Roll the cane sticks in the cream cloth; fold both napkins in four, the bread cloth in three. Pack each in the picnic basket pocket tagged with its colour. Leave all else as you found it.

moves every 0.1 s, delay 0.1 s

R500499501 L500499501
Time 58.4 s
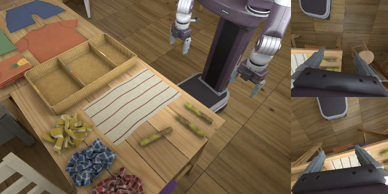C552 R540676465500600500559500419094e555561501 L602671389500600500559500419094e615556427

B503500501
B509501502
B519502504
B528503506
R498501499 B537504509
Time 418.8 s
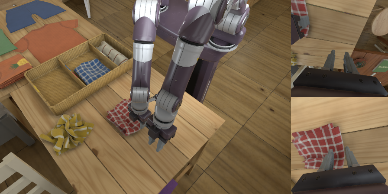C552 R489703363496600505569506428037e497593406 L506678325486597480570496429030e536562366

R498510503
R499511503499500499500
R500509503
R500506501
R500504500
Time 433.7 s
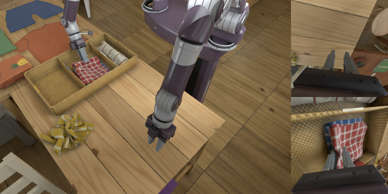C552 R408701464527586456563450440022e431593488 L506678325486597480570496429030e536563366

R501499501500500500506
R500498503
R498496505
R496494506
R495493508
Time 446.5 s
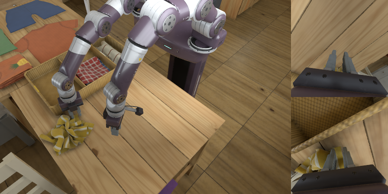C552 R412708377496600496588506547024e449617430 L466691347490599491482489402024e507582383

R500506502
R501503501
R501502501
hold
R501502502
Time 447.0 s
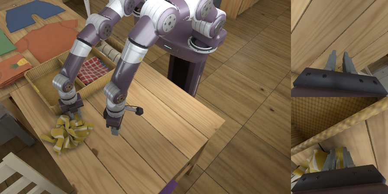C552 R411710377495600495588506547024e449621430 L466690347490599490482489402024e507582383

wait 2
R501499502
R501496502
R501492502
R502487502
R502486502
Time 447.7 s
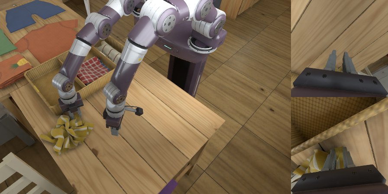C552 R411709377496600495588506547024e449619430 L466691346490599491482489402024e507582383

R503488502
R505493504
R506497505501500499500
R505498505
R504499504
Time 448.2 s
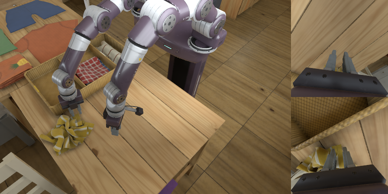C552 R413705378496600496588506547024e449612430 L466691347490599491482489402024e507582383

R503499503
hold
hold
hold
R501501501
R501503501
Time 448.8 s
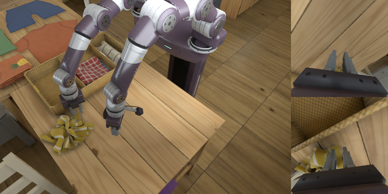C552 R414705379496600496588505547024e449610430 L466691347490599491482489402024e507582383

R501506501
R501508501
R501508501
R500506501
R501505502
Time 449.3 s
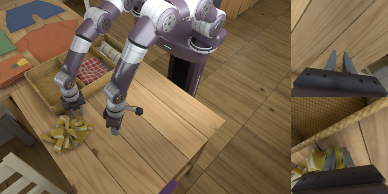C552 R414709379496600496588505547024e449614430 L466691347490599491482489402024e507582383

R501504502
R501503501
hold
R501501501
hold
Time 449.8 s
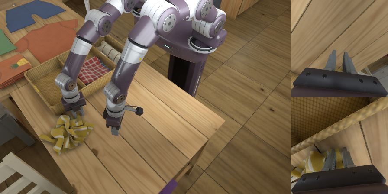C552 R414711379496600496588505547024e449616430 L466690347490599491482489402024e507582383

R501501502
hold
hold
hold
R500501501500500499494
hold
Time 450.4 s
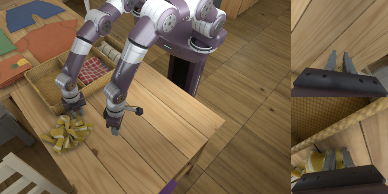C552 R414711379496600496588506547023e449616430 L466691347490599491482489402024e507582383

R500501501500500500496
R499501501
R499501501500500500496
R499501501
R499502501500500500497
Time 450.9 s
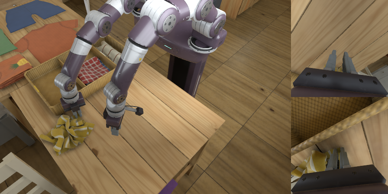C552 R413711378496600495588506547010e449617430 L466691347490599491482489402024e507582383

R498502500
R499502501500500500495
R499502501
R499502501
R499502501
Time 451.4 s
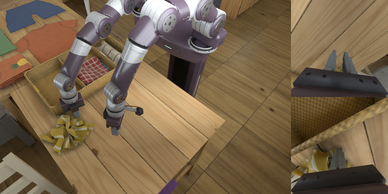C552 R412710377496600495588506547000e449619430 L466690347490599491482489402024e507582383

hold
R500502502
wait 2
R500502502498500502500
R500502502497500503500
R500502502497500504500
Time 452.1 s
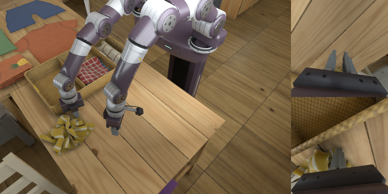C552 R412710377495600494588508547000e449618430 L466691347490599491482489402024e507582383

R500502502496500504500
R502501502496500504500
R503501503496500504500
R506502505
R510502507
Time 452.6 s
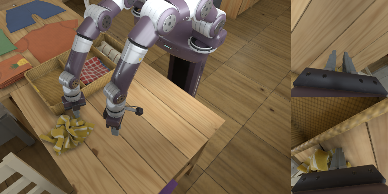C552 R412710377487598487587517546000e450611430 L466691347490599491482489402024e507582383

R512502507
R512502507
R511502507
R511502507
R511502507
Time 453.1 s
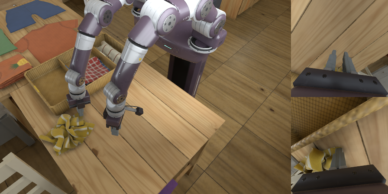C552 R416710380486598486587519546000e451606430 L466691347490599491482489402024e507582383

R511501507
R511500507
R509498506501500499514
R506494504503500497512
R503489502504500496515
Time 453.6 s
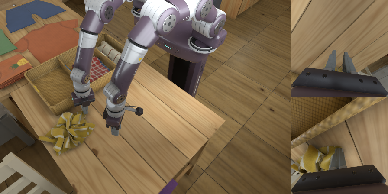C552 R421710383487598487587518546006e453602430 L466691347490599491482489402024e507582383

R501487501504500496500
R501487501504500496512
R501489501503500496500
R501492501502500497500
R501495501
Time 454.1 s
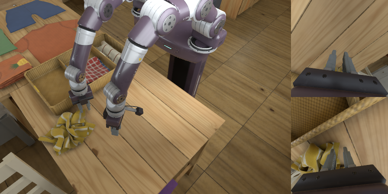C552 R422704383494600494588508547025e453600430 L466691347490599491482489402024e507582383

hold
hold
hold
R499500500500504500500
R498501500501508499500
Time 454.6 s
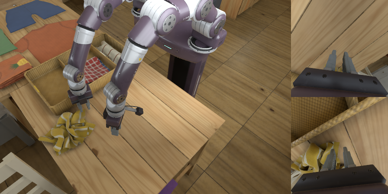C552 R422703383495600495588507547025e453600430 L466691347490599491482489402024e507582383

R497501499501512499500
R496501498501515499500
R495502498501516500500
R495503499501515500500
R496505500501511500500
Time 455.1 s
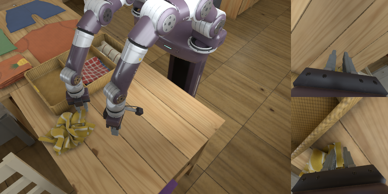C552 R420705382496600498597505524025e452604430 L466691347490599491482489402024e507582383

R498507500500507500500
R499509500
R500510501500501500500
R500508501
R500506500
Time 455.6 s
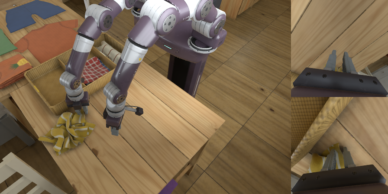C552 R419710382496600500599504514025e451610429 L466691347490599491482489402024e507582383

R500503500
R501502501
hold
hold
hold
R500501502500500500494
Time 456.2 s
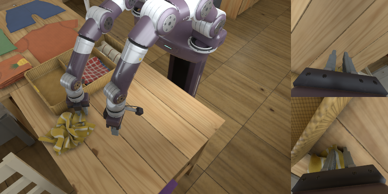C552 R418711381495600499599505515025e451612429 L466691347490599491482489402024e507582383

hold
R499501501499500500494
R499501501
R499501502500500501497
R498502502
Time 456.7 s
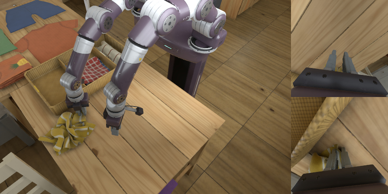C552 R418711381495600499599505514012e451612429 L466690347490599491482489402024e507582383

R499502501500500501497
R499501501
R499501502500500500497
R499502502
R499502502500500501495
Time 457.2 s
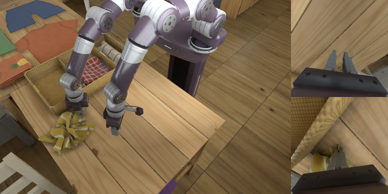C552 R417711381493600499599507514002e451613429 L466691347490599491482489402024e507582383

R499502502
R498502502
hold
R499502501499500501500
hold
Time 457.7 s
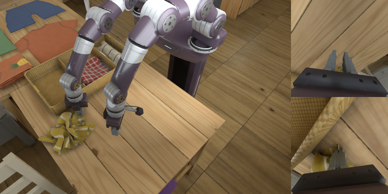C552 R416711381492600499599508514002e451613429 L466691347490599491482489402024e507582383

R501502502500500500500
hold
hold
R501500502500499500500
R501498502500498500500
R501494501500497500500
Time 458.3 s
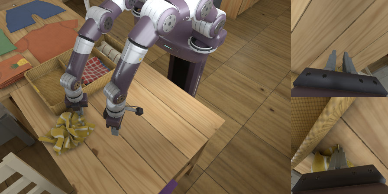C552 R416710381491600499599509515002e451612429 L466691347490599491482489402024e507582383

R502489501499496501500
R502486501499495501500
R502484502500494501500
R502483502500494501500
R501483503500494501500
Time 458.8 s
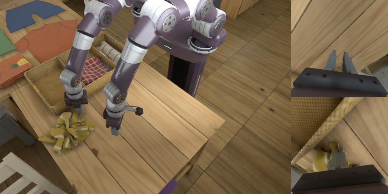C552 R416705381490599497597510522002e451606430 L466690347490599491482489402024e507582383

R500483506499494501500
R499484509499494501500
R498483513499494501500
R498484516499494501500
R497483517499494501500
